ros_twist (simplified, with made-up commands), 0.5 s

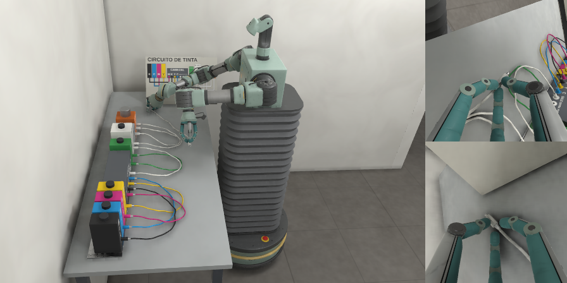R 604 -369 16, 41 -50 -76, -48 59 -64, 21, tips 0 -20 146, 16 6 145, -16 6 145. L 381 80 72, -2 64 -77, -2 77 64, 8, tips 0 20 147, 6 -1 143, -11 -1 145. Base. Camera 474 1721 1181, -11 -82 -56, -99 10 4

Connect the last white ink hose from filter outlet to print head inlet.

right_twist: {linear: {x: 0.001, y: 0.000, z: -0.001}, angular: {x: 0.00, y: 0.00, z: 0.00}}
right_gripper: {position: 0.000}
right_thumb: {thumb_x: 0.000, thumb_y: 0.000, thumb_z: 0.000}
right_index: {index_x: -0.020, index_y: -0.009, index_z: -0.010}
right_middle: {middle_x: 0.020, middle_y: -0.010, middle_z: -0.011}
left_twist: {linear: {x: 0.001, y: -0.001, z: 0.000}, angular: {x: 0.00, y: 0.00, z: 0.00}}
left_gripper: {position: 0.000}
left_thumb: {thumb_x: 0.000, thumb_y: 0.000, thumb_z: 0.000}
left_index: {index_x: 0.000, index_y: 0.000, index_z: 0.000}
left_middle: {middle_x: 0.000, middle_y: 0.000, middle_z: 0.000}
cmd_vel: {linear: {x: 0.000, y: 0.000}, angular: {z: 0.000}}
